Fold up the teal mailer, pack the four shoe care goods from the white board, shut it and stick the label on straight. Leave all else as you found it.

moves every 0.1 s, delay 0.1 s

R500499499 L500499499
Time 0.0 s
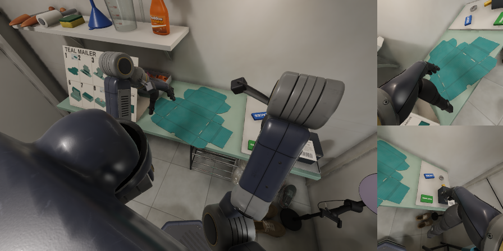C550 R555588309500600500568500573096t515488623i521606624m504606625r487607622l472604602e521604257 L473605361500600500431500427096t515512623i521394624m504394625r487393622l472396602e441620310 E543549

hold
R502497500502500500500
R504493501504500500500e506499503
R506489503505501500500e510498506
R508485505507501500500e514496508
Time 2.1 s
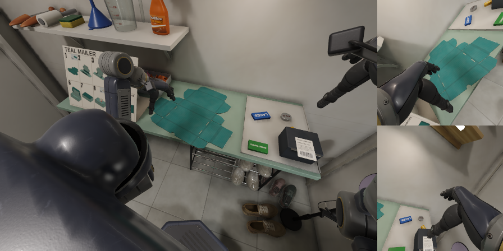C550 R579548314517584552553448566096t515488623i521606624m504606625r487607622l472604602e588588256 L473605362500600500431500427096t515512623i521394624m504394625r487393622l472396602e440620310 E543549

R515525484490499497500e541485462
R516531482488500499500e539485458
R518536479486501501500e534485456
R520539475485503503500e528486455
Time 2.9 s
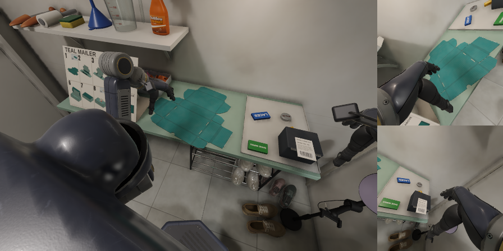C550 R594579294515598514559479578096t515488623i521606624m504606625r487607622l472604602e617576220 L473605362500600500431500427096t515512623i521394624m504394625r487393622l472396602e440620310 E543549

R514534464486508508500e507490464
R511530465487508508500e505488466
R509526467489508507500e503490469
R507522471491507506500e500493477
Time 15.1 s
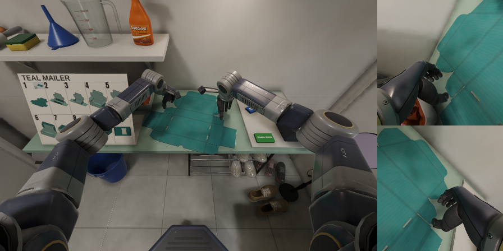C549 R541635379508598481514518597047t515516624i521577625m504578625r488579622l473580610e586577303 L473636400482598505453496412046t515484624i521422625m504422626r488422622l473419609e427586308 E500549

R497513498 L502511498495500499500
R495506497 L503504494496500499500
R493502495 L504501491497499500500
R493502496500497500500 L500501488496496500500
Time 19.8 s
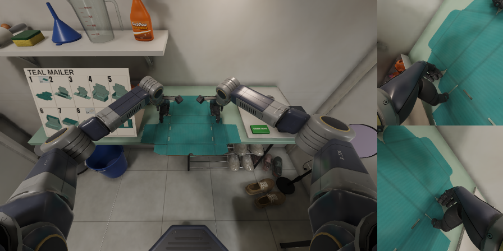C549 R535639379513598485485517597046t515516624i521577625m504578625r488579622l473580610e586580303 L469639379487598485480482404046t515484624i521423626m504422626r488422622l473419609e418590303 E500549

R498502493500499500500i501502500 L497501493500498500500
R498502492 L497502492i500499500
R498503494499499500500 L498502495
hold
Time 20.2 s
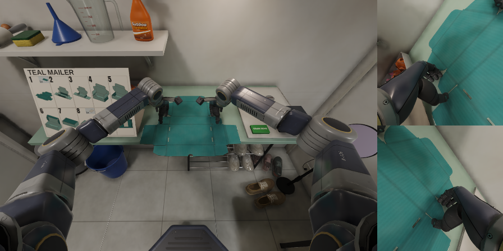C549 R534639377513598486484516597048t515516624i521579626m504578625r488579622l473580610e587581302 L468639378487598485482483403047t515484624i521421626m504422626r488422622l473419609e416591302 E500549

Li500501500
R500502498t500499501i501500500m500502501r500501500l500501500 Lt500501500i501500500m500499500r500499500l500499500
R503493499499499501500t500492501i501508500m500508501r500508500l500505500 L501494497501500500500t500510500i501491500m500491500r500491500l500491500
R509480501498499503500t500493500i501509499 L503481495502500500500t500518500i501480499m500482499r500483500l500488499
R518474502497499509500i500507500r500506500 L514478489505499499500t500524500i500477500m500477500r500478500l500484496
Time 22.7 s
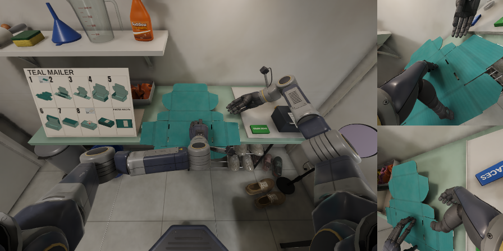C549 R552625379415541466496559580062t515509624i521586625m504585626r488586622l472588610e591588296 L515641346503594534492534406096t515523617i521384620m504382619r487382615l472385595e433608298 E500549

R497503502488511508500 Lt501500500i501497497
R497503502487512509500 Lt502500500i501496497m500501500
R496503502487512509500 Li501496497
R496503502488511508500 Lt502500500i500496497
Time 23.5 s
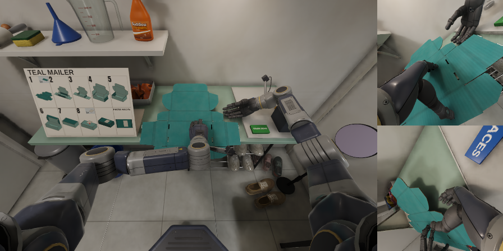C549 R547627383401508488500585553062t515509624i521586625m504585626r488586622l472588610e588593296 L515641346502594534492534406096t516523616i521384620m504383619r487382615l472385595e432608298 E500549

R463500501493505502500 Lt501500501i500496497
R462500500496503501500 Li500496497
R463499500 Li500497497
R472499498503500500500 L498496491497500500500i500497497
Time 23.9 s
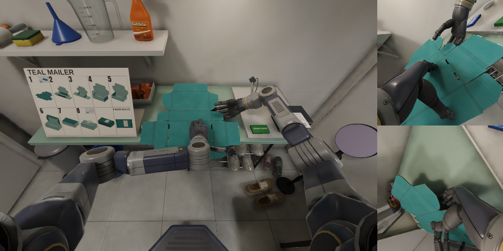C549 R531627384400504493500590544062t515509624i521586625m504585626r488586622l472588610e586596296 L515641346502594534492534406096t516523617i521384620m504383619r487382615l472385595e433608298 E500549

R487498496509499500500 L497491478493500500500i500497497e500498501
R498498494512499500500 L499497475493500500500i500496497e501501499
R500498494512499499500 L500513482t499500500e501506495
R499499494512500499500 L500522490i501496497
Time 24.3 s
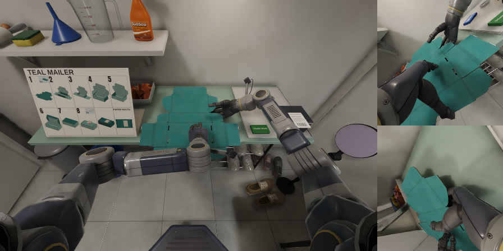C549 R526627383400505493500585553062t515509624i521586625m504585626r488586622l472588610e586600293 L514640339502596527492527404096t517523617i521385620m504383619r487382615l472385595e433608298 E500549

R498499495513500500500 L499519498i501496497
R499499496509499500500i500499500 L499513499i501496497m500501501
R499498498504499500500i500497500 L499509499i501497496
R499498499501500500500i500496500 Li501497496m500504503
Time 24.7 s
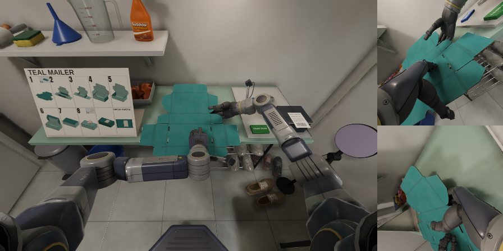C549 R526627382400507493501575566063t515509624i521589625m504585626r488586622l472588610e588605289 L514646337503596528492528404096t516523617i521382618m504380617r487382615l472385595e432611296 E500549

Ri500495500 Li501499496
R499499500i501494500 Li500502499m501506503
Li500503502m501507503
R499496494505500500500i501494500 L499506501m501508504
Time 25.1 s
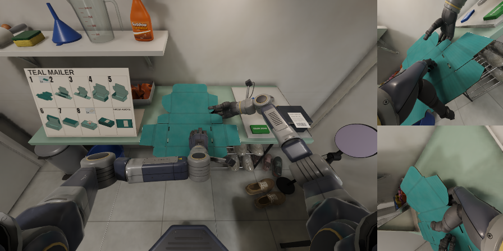C549 R526627382400507493501574567063t515508624i521588625m504585626r488586622l472588610e588606289 L514646337502596529492529405096t516524617i522380614m503379617r487382615l472385595e432611296 E500549

R499491486512499499500i500494500 L500507501m501508504
R499489482517499498500i500493500e510515477 L500507501m501508504
R499491482518499498500e508515477 Li500501501m501508504
R499494483518498498500m500499499l500501499 Lm501508504
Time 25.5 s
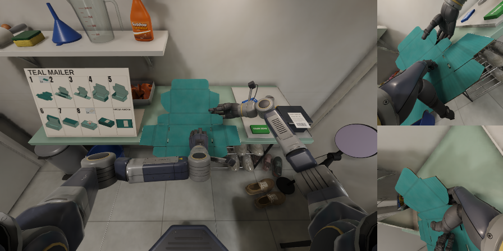C549 R526625377401509494501563577063t515508624i522587625m504586626r488586622l472588610e591610282 L515647338502596530492530405096t515523617i521383617m503381618r487382615l472385595e432611296 E500549

R499495484518498498500i499493500 Lm501509504
R498496484518499498500
R498497485518499497500i499494501
R498498485518499497500l500499500 Lm502509503
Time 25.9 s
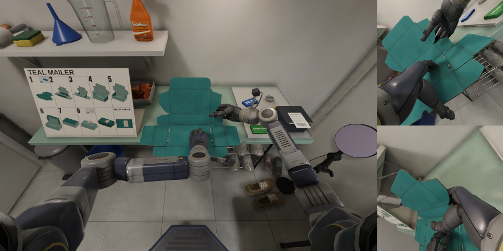C549 R526623370401515496502537593062t515508624i521585625m504586625r488586622l472589609e591617272 L515647338502596529492529405096t515524617i521383618m503381619r487382615l472385595e432611296 E500549

R498500484518499498500 Lt499499499i499500500
R498501483518499498500i500496500l501498501
R498502483517499498500l501498501e488515479
R498504484518499499500e487514480 L500505499t501500500m502509503
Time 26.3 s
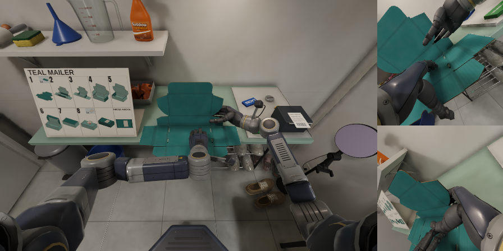C549 R526622365402519499502514599061t515508624i521584626m504585625r488586622l472588609e586625263 L515647338502596529493529405096t515523616i521383618m504382619r487382615l472385595e432611296 E500549

R498505485518499499500i500498499l500501500
R498506485518500498500 Lt501500500m502510503
R497508484518500498500 Lt501500500
R498509484517500498500i500498500
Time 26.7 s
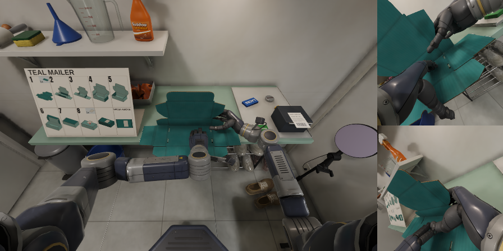C549 R526624359402521504502487599061t515508624i521584625m504585625r488586622l473588609e579631255 L515647338502596529493529405096t516523616i521383618m504382619r487382615l472385595e433611296 E500549

R498509484517500498500i500499500 Li501500500
R498511484517500499500 Lt500500501
R498512484517500499500i500499501m500500501l500499500
R498514485517500499500r500499500
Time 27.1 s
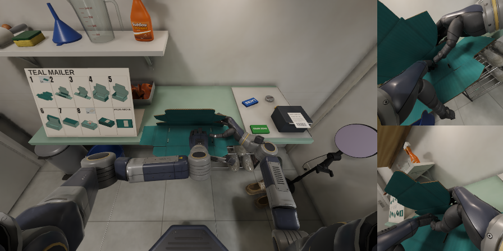C549 R525628352403521512502458591062t515508624i521584625m504586625r488587622l473590609e571635248 L515647338502596529493529405096t517524616i521383617m504382618r487382615l472385595e433611296 E500549

R498515487517499500500 Lt499499500m501511504
R499509493507499500500m500499500l499498501 Lt499499500
R500499502492500500500i501500500m500498500r500497500l499497501 Lt498499500i500501500
R500493509483500500500
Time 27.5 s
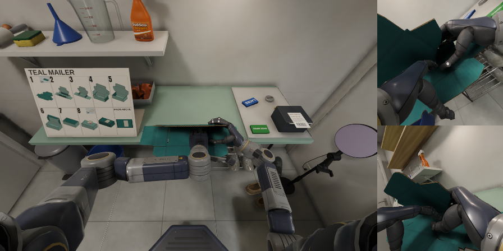C549 R525631349403521514500443582062t515508624i521585626m504587626r488588622l473591608e567637246 L515647338503595530493530405096t516523617i521383617m504382618r487382615l472385595e433611296 E500549

R501490512481500501500l499496501e515496507
R502489513481501501500i500501499r500497499l499497501e518494508 Lm501512504
R503490513481501500500m500499499
R503491514481501500500i499500499
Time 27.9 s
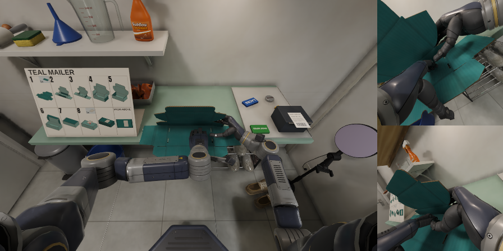C549 R526627354403523509500463593062t515508624i522585626m504586626r488586622l472587609e572635249 L515647338502596529493529405096t515523617i521383617m504382619r487382615l472385595e433611296 E500549

R504492515481501499500i499500500r500498500 Lt500499501
R505493516481501498500l501501500 Lt501499501
R506495516481500497500l501502499
R506498517482500497500
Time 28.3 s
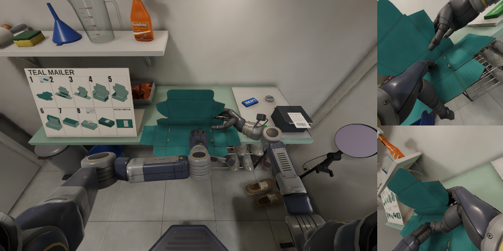C549 R528624361404526502500493600062t515508624i521586625m504586625r488584621l472587610e582630256 L515647338502596529493529405096t515524617i521384617m504382619r487382615l472385595e433611296 E500549

R506500518482500497500r500501500
R506500518483500497500e520475529
R506499518483500496500r500502500
R508500517484499494500
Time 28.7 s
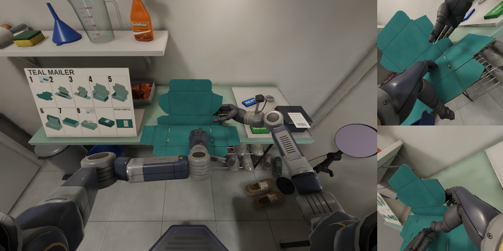C549 R531624368405530494500520598062t515508624i521586625m504585625r488585621l473588609e591620268 L515647338502596529493529405096t516524617i521384617m504382619r487382615l472385595e433611296 E500549

R511502514486498492500
R514504508491496489500 Lm500512504
R515505501497493486500
R515506497500491484500
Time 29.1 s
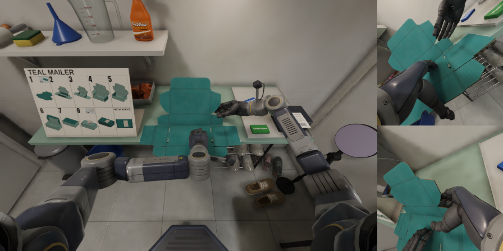C549 R536626372410541483499537593062t515508624i521586625m504585625r488586621l473588609e596608279 L515647338502596529492529405096t516524617i521384617m504382619r487382615l472385595e432611296 E500549

R515506496501491484500
R511504497501493488500 Lt500498501
hold
hold
